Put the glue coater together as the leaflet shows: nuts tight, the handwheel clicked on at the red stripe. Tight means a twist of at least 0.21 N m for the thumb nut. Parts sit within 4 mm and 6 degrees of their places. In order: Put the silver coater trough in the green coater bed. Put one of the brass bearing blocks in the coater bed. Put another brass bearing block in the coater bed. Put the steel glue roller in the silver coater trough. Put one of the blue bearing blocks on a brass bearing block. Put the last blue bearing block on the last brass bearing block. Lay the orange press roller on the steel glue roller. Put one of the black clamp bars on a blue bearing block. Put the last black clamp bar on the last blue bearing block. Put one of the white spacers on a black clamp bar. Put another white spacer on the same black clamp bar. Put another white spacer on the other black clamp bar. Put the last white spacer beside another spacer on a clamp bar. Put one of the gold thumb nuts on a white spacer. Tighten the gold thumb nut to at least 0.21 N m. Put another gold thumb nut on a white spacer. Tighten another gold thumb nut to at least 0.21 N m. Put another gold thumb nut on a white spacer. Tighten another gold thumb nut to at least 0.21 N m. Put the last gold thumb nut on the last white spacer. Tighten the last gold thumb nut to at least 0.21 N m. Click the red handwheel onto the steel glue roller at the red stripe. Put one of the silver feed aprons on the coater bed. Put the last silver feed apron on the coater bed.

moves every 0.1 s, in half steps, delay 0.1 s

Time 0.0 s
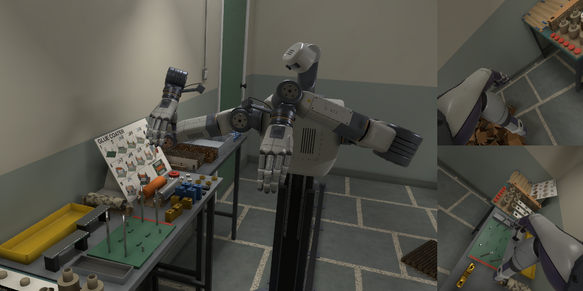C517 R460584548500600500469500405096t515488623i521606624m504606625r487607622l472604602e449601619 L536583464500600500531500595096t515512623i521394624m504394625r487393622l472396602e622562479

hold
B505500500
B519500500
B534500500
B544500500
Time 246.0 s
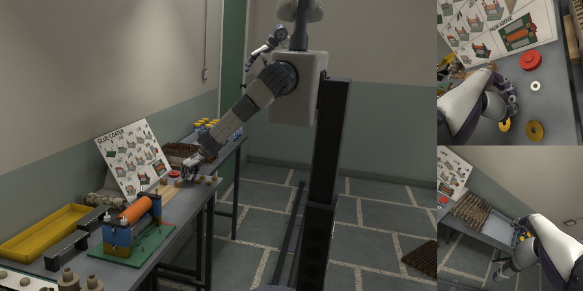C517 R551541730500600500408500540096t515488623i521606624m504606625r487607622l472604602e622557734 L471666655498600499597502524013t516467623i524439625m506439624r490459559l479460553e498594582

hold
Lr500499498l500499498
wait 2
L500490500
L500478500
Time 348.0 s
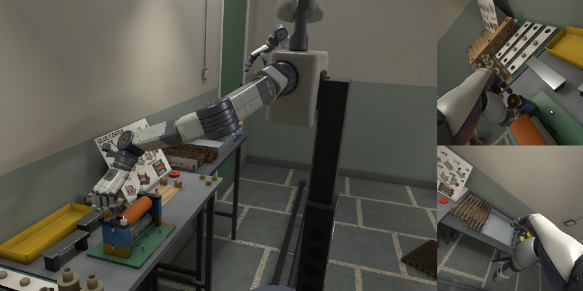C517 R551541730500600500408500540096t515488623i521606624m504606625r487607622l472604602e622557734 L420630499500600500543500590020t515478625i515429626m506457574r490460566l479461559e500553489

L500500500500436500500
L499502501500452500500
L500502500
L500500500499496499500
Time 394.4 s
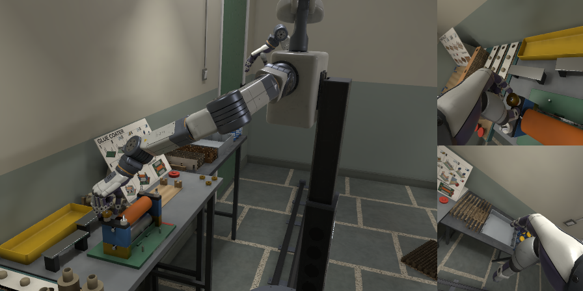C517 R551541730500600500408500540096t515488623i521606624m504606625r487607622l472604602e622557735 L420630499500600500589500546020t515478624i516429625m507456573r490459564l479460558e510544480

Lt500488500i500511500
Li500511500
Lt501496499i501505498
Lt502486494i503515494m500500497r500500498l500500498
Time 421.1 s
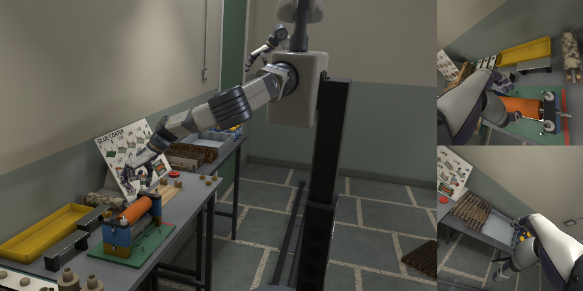C517 R551541730500600500408500540096t515488623i521606624m504606625r487607622l472604602e622557735 L439621537500600499596500526048t515485624i523422626m506422625r490460566l479461560e510544481

L544504591500506500500
L544502591501506499500
L547504591
L548506592499504499500
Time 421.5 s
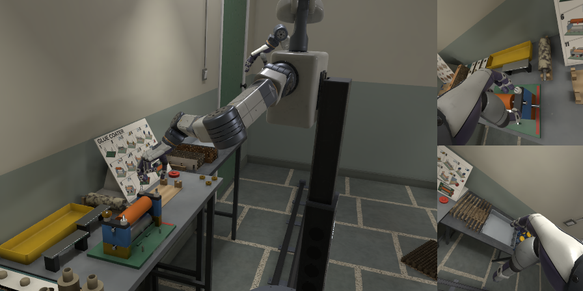C517 R551541730500600500408500540096t515488623i521606624m504606625r487607622l472604602e622557735 L449621556500600500597500523048t515485624i523422626m506422625r490460566l479461560e507560487

L548510592500506500500e478580555
L546512592500506500500e478574561
L544514591500504500500
L544516591500504500500
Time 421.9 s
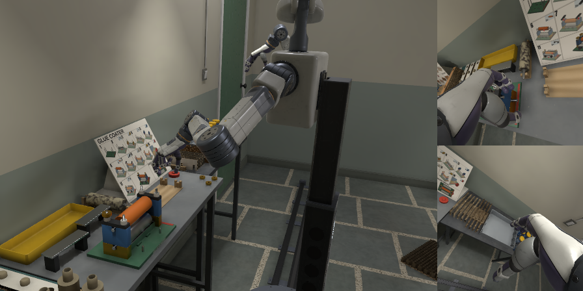C517 R551541730500600500408500540096t515488623i521606624m504606625r487607622l472604602e622557735 L459623576500600500598500520048t515485624i523422626m506422625r490460566l479461560e502576499

L547520591501506499500
L547524591
L546524590500504500500e491558585
L544522588500506500500e492550586
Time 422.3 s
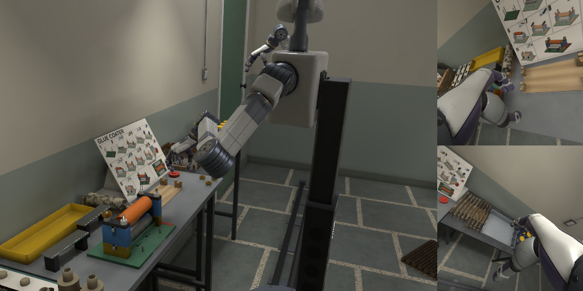C517 R551541730500600500408500540096t515488623i521606624m504606625r487607622l472604602e622557735 L469628595500600500599500517048t515485624i523422626m506422625r490460566l479461560e501591517

L546522590e498546586
L544520591500504500500e503540589
L544520591500506500500e506536589
L544518588e509530586
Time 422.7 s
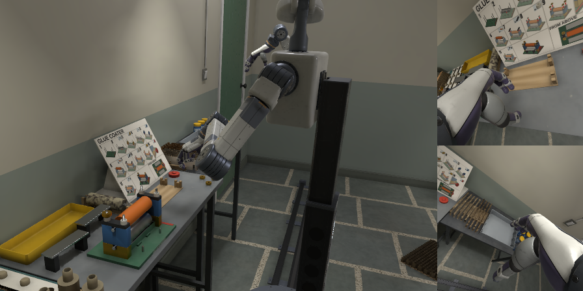C517 R551541730500600500408500540096t515488623i521606624m504606625r487607622l472604602e622557735 L478632614500600500599500513048t515485624i523422626m506422625r490460566l479461560e501600535

L546518587500504500500e512526586
L548518590500504500500e516522588
L546526590501506499500e520520584
L540536587501506499500e522516577
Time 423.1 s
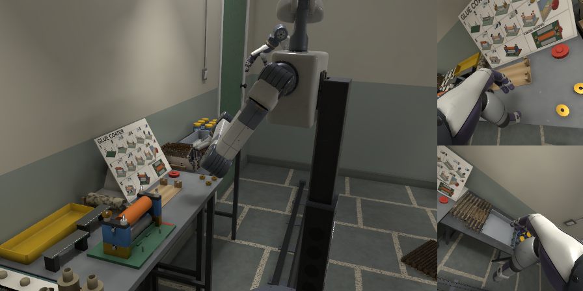C517 R551541730500600500408500540096t515488623i521606624m504606625r487607622l472604602e622557735 L488637633500600500600500510048t515485624i523422626m506422625r490460566l479461560e504604554

L533548574e525512563
L526556555501502501500e525510546
L518560536
L511558520
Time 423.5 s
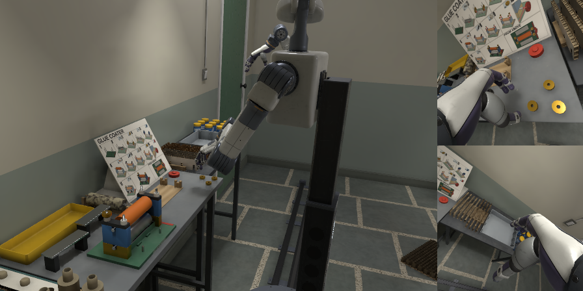C517 R551541731500600500408500540096t515488623i521606624m504606625r487607622l472604602e622557735 L493648646500600500600500508048t515485624i523422626m506422625r490460566l479461560e509607565

L506550509
L504536504
L501522501
hold
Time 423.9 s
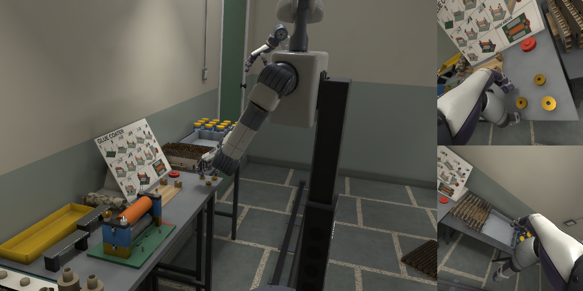C517 R551541730500600500408500540096t515488623i521606624m504606625r487607622l472604602e622557735 L494656647500600500600500508048t515485624i523422626m506422625r490460566l479461560e512608566

hold
L500500500
hold
Li500499500m500501500
Lt500505501i499493501m500509497
Lt500515501i496483501m499523482
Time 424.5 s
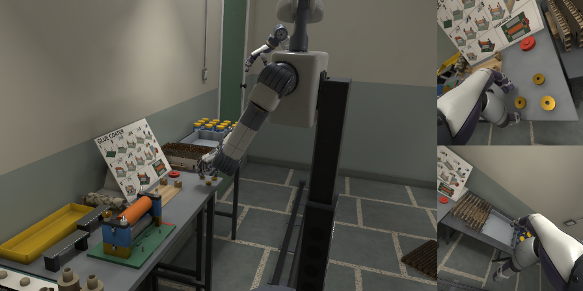C517 R551541730500600500408500540096t515488623i521606624m504606625r487607622l472604602e622557735 L494657647500600500600500508048t515485624i523421626m506422625r490460566l479461560e512608565

Lt501522500i494478499m499530464
Lt501521498i494481497m500522459
Lt500513497i495489497m501511473
Lt500506498
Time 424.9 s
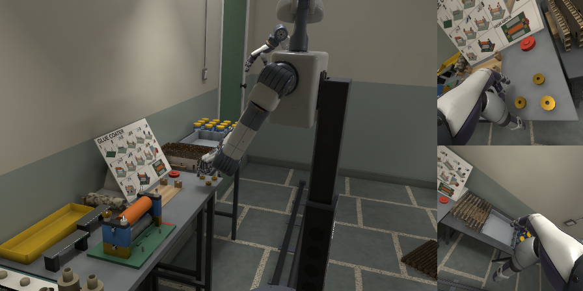C517 R551541730500600500408500540096t515488623i521606624m504606625r487607622l472604602e622557735 L494656647500600500600500508067t515508624i517397625m505455584r490460566l479461560e512608565

Lm501501494
Lt500501500m500500495
hold
hold
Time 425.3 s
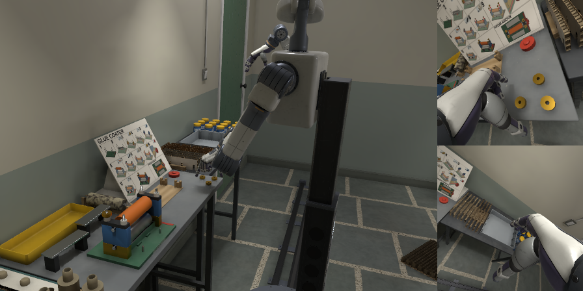C517 R551541730500600500408500540096t515488623i521606624m504606625r487607622l472604602e622557735 L494656647500600500600500508072t515513623i515394624m506457575r490460566l479461560e512608565

L500504500t500484502i500510502
L500510500t500488502i500512502
L500514500t500487500i500515501
L500514500t500491499i500511500
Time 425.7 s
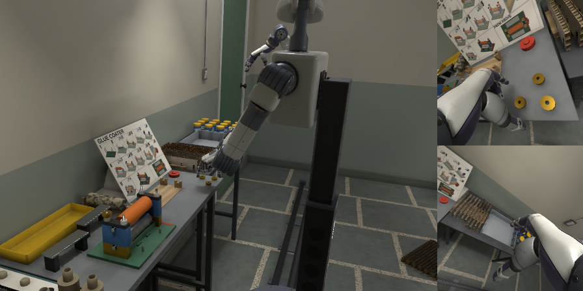C517 R551541730500600500408500540096t515488623i521606624m504606625r487607622l472604602e622557735 L494658647500600500600500508054t515500625i515405626m506457574r490460566l479461560e513608565

L501514501t500491500i500511500
L501516501t500487500i500511500
L500516500t500498500i500501500
L500516500t501490499i501507499m500500499r500499499l500499499
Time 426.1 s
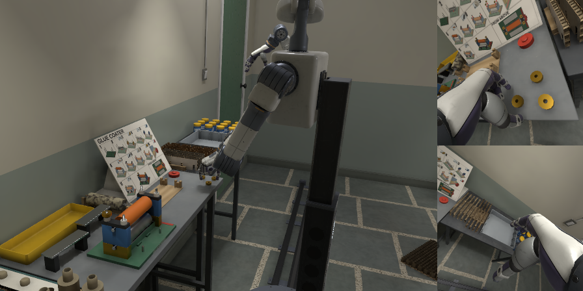C517 R551541730500600500408500540096t515488623i521606624m504606625r487607622l472604602e622557735 L495661647500600500600500508034t515487625i515420626m506457574r490460566l479461560e514609566

L500514500t500498500i500505500m501500500r500499500
L499514501t500497500i500505500
L499512501t500496500i500505500e496498501
L499510501t501483497i502517497m500500497r500500498l500500498
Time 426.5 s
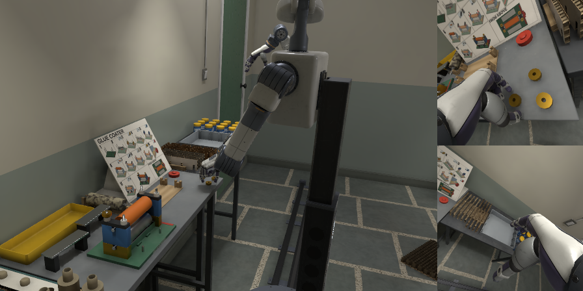C517 R551541730500600500408500540096t515488623i521606624m504606625r487607622l472604602e622557735 L494664647500600500600500508028t515484624i515424625m507457574r490459566l479460559e514609566

L499508501t500496500i500504500m499500500r500501500l500501500
L500506500t499504501i499494501l500501501
L501504499t499509501i499489501r500500501
Lt500505500i500494500
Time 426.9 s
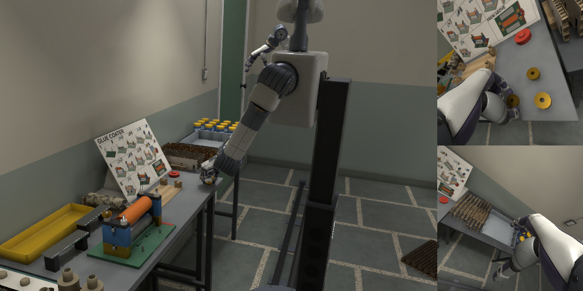C517 R551541730500600500408500540096t515488623i521606624m504606625r487607622l472604602e622557735 L494666647500600500600500508022t515479624i515427626m506457574r490460566l479461559e514609566

Lt500501500i500499500
hold
hold
Lt500487500i500511500
Li500512500
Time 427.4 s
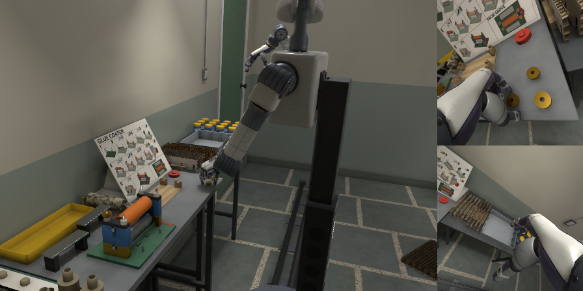C517 R551541730500600500408500540096t515488623i521606624m504606625r487607622l472604602e622557735 L494666647500600500600500508023t515479625i515426626m506457574r490460566l479461559e514609566

Lt500492500
Lt500497499i500504499m500500499
Lt501492497i501509497m500500497r500500497l500499498
Lt502487496i502513496l501500497
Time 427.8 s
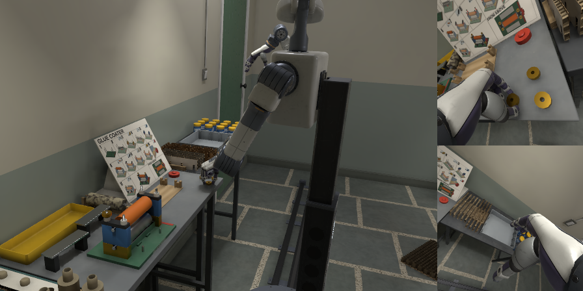C517 R551541730500600500408500540096t515488623i521606624m504606625r487607622l472604602e622557735 L494666647500600500600500508012t515473624i515434625m506457573r490460565l479461559e514609566

Lt501487496m500500497r500500497l501499497
Lt501486496i501513496m500500497r500500497l501499497
Li501513496m500500497r500500497
Lm500500497r500500497l500500498
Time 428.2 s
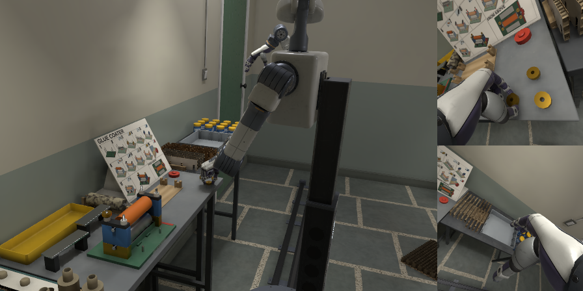C517 R551541730500600500408500540096t515488623i521606624m504606625r487607622l472604602e622557735 L494666647500600500600500508011t515472624i515434625m506457569r490460561l479460555e514609566

Lm500500497r500500497l500500498
hold
Lm500500497r500499497l500499498
hold
hold
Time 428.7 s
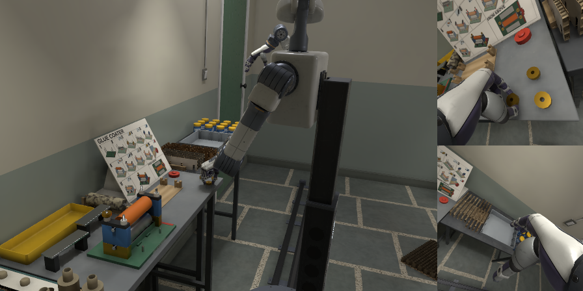C517 R551541730500600500408500540096t515488623i521606624m504606625r487607622l472604602e622557735 L494666647500600500600500508011t515472624i515434625m506456565r490459558l479459552e514609566

L500490500m500499498r500499499l500499499
L500478500500498500500
L500466500500496500500
L499460499500494500500m500499500r499499499
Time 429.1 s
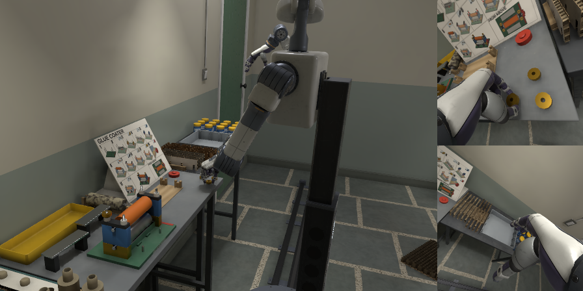C517 R551541730500600500408500540096t515488623i521606624m504606625r487607622l472604602e622557735 L494663647500600500600500509012t515472624i515434625m506456563r490458556l478458551e514609566

L496450490500492500500
L492444480500490500500
L486446460500488500500e482494476
L478450440499486499500e478492460
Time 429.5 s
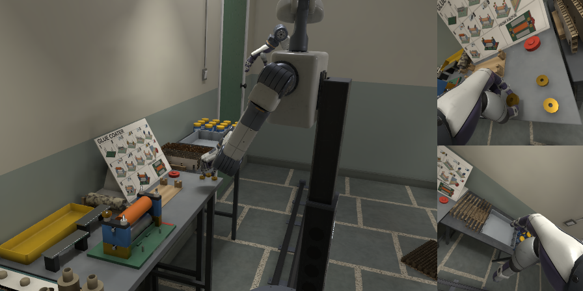C517 R551541730500600500408500540096t515488623i521606624m504606625r487607622l472604602e622557735 L493652644500600501599500515012t515472624i515434625m506455563r490458556l478458551e511608563

L470456423499486499500e479494445
L467458415500486500500e482492433
L468462411499486501500e484490429
L467462412499486501500e487486432
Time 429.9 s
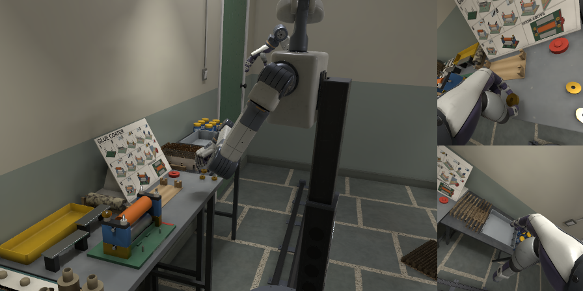C517 R551541730500600500408500540096t515488623i521606624m504606625r487607622l472604602e622557735 L487643628500600501597500525012t515472624i515434625m506455563r490458556l478458551e507606550

L466464413499486499500e488484431
L464464415499486499500e506490435
L464464415500486500500e547512443
L467464412499486501500e571524453
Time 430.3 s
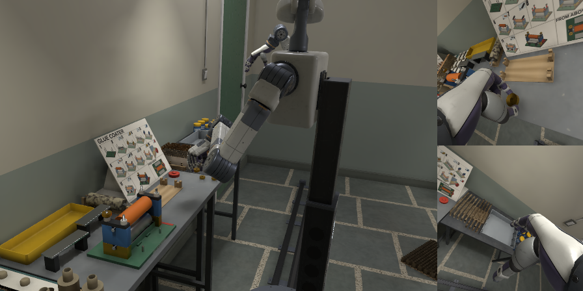C517 R551541730500600500408500540096t515488623i521606624m504606625r487607622l472604602e622557735 L480635610500600500594500535012t515472624i515434625m506455563r490458556l478458551e510605536

L467464409499484501500e567520460
L466464411499484501500e553510465
L466468411499486501500e539502462
L468470411499486501500e527494456
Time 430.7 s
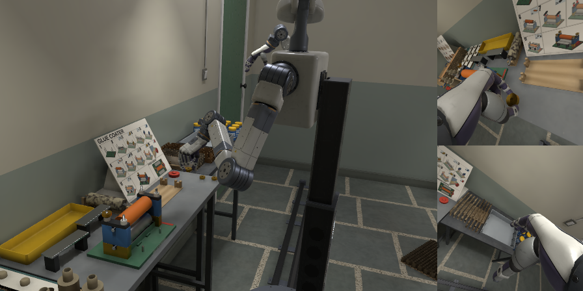C517 R551541730500600500408500540096t515488623i521606624m504606625r487607622l472604602e622557735 L473627591500600501589500545012t515472624i515434625m506455563r490458556l478458551e522608527

L467474409499486501500t500487497r500499500
L464476406497486500500
L461482406499488499500
L460486408500488500500
